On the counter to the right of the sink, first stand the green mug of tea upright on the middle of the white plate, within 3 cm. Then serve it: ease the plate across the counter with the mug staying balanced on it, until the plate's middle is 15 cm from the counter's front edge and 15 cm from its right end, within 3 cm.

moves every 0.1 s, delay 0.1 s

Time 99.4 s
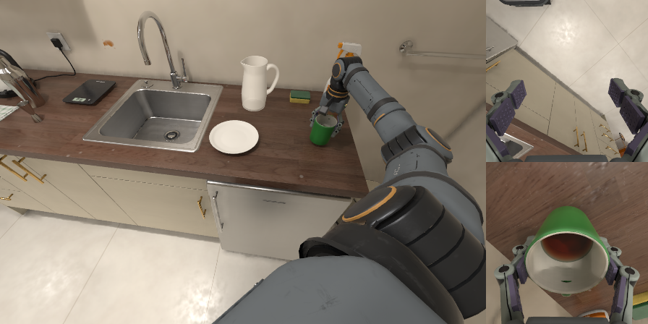C550 R578626400500600501424500565076e588575319 L381579248500600500420500440106e408499175

R499481497
R498483498
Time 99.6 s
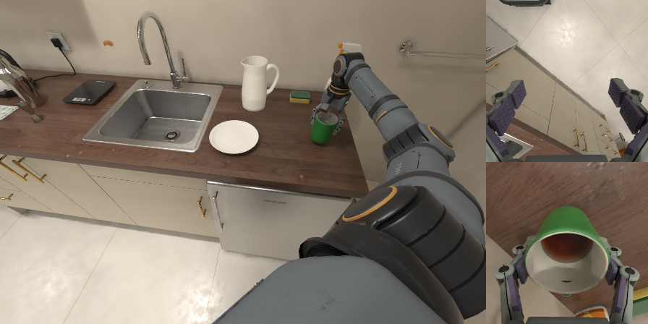C550 R578623400500600501424500565076e589574319 L381579248500600500420500440106e409499175

R496485499500501500500
R494487500
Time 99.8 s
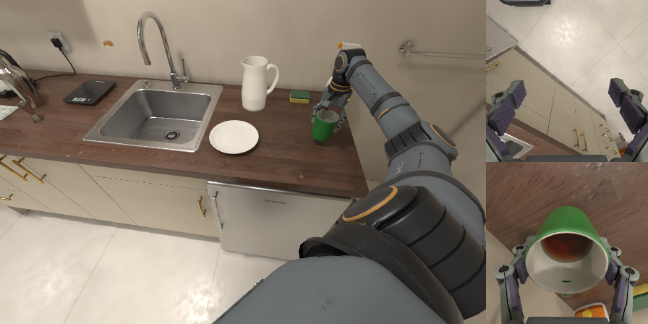C550 R578621400500600501424500565076e589573319 L381579248500600500420500440106e408499175

R492490501
R490491501500501500500
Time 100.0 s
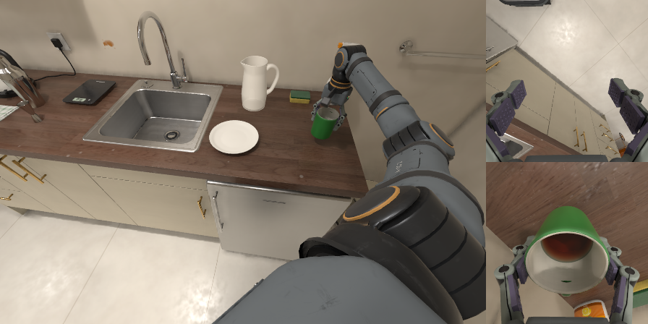C550 R577619400500600500425500566076e588573320 L381579248500600500420500440106e408499175

R488494502500502500500
R486496502
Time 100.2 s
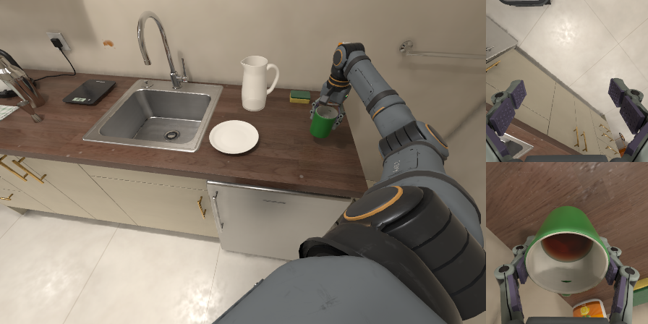C550 R576618401500600500425500566076e586574320 L381579248500600500420500440106e409499175

R484498502501502500500
R482497503501502500500
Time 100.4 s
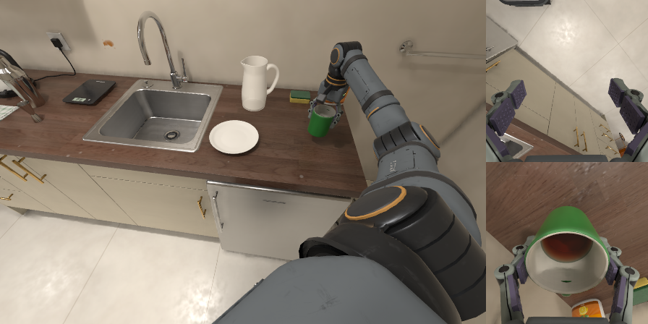C550 R574618401500600500426500567076e584576322 L381579248500600500420500440106e409499175

R481497503501502500500
R480496504500503501500
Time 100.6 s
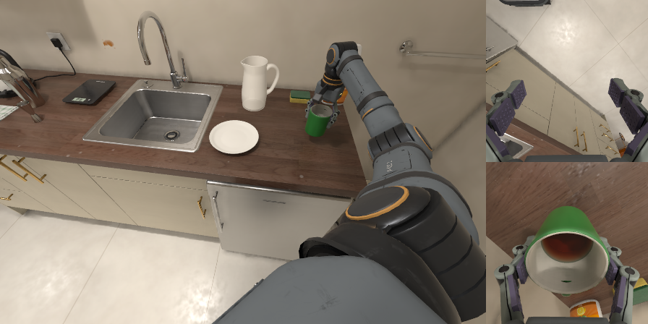C550 R571618402500600500427500568076e582577322 L381579248500600500420500440106e409499175

R478497504
R477497504500503500500
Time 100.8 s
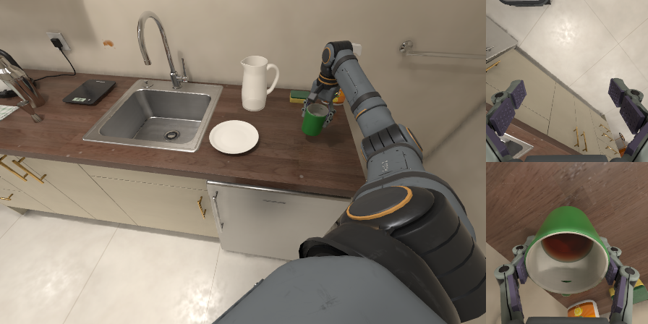C550 R568618403500600501428499569076e579578324 L381579248500600500420500440106e409499175

R475497504501503500500
R474497504501503500500
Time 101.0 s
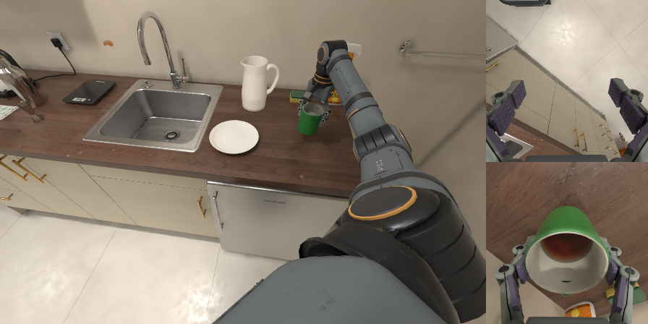C550 R564618404499600500429499570076e575580325 L381579248500600500420500440106e409499175

R473497504501503500500
R473497503500503500500
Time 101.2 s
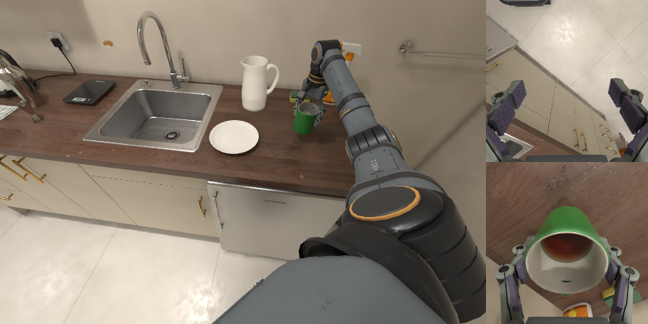C550 R560618405500600501430499572076e572581326 L382579248500600500420500440106e409499175

R472497503500504500500
R471497502500504500500
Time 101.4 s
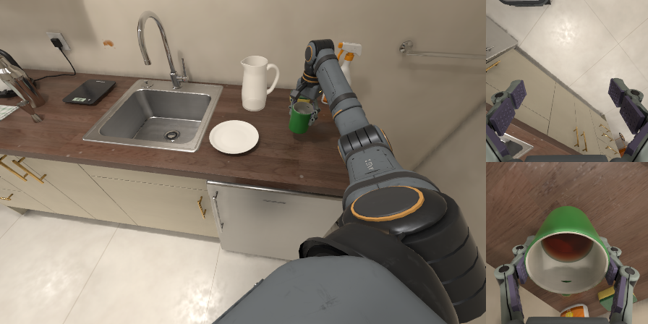C550 R555618406500600501432499573076e568582328 L382579248500600500420500440106e409499175

R470497502501504500500
R470497501501504500500
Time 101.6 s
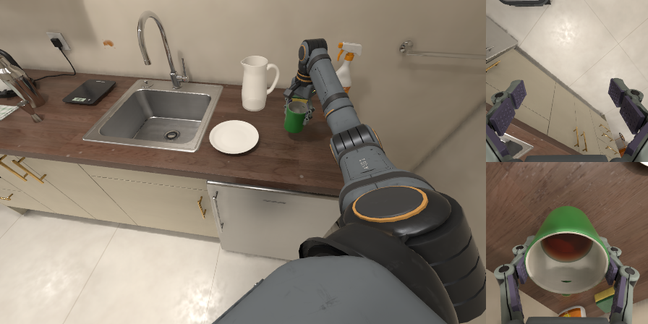C550 R550618407500600500433500575076e564583329 L382579248500600500420500440106e409499175

R470497500500504500500
R470497500500503501500
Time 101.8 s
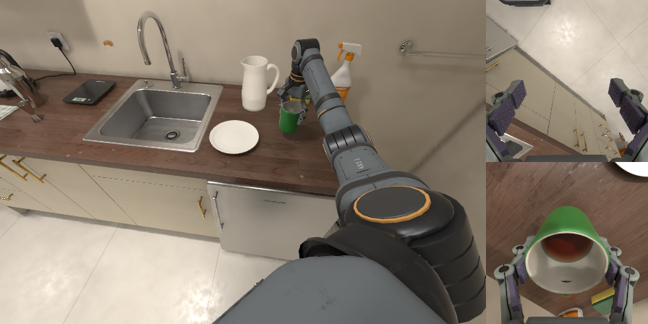C550 R545618407500600501435499576076e561584330 L382579248500600500420500440106e409499175

R470497500500503500500
R470497500501503500500
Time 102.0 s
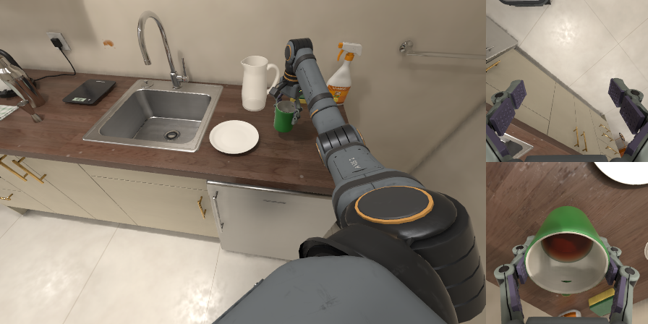C550 R540618408500600500437500578076e556584331 L382579248500600500420500440106e409499175

R469497499500504500500
R469497498500504501500
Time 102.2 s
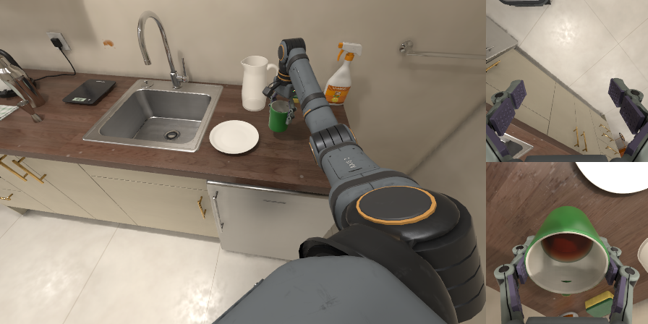C550 R535618408500600500438500579076e553584331 L382579248500600500420500440106e409499175

R469497496500504501500
R469497496501504500500
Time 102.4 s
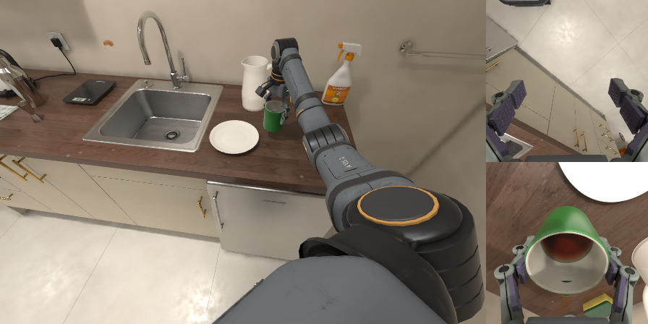C550 R530618408500600500440500580076e549584332 L382579248500600500420500440106e409499175

R470497495501504500500
R470496496500504500500
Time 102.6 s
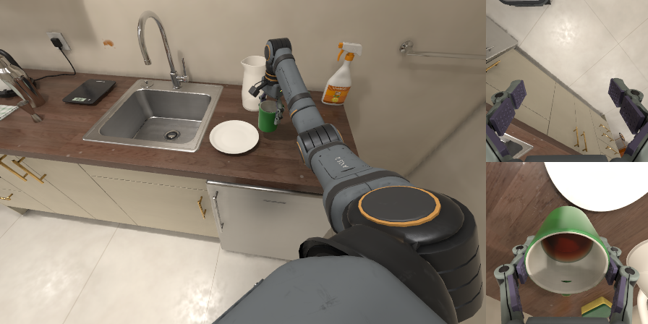C550 R525618408500600501442499581076e546585332 L382579248500600500420500440106e409499175

R471497496
R471497495500503500500
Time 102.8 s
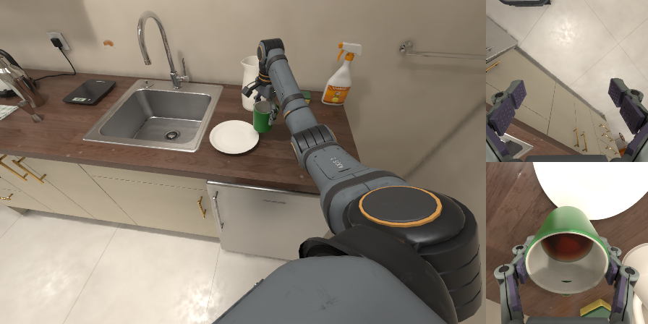C550 R520618407500600501444499583076e542585332 L382579248500600500420500440106e409499175

R472498494500503500500
R474497494501504501500
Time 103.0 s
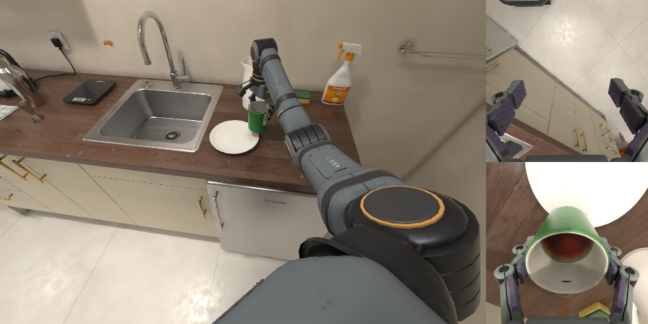C550 R515618407500600500445500584076e538584332 L382580248500600500420500440106e409499175

R476497494500503501500
R477497494500503501500
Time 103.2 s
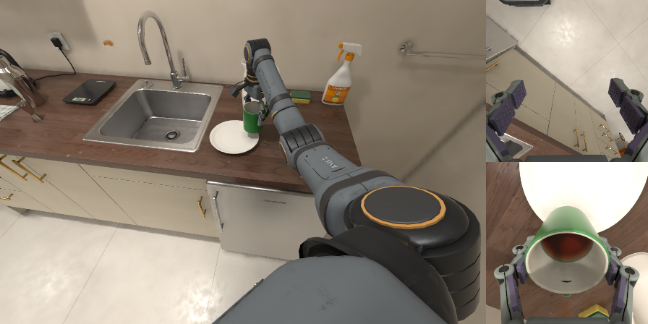C550 R510618406500600500447500585076e535584332 L382580248500600500420500440106e409499174

R478497494500503500500
R479498494
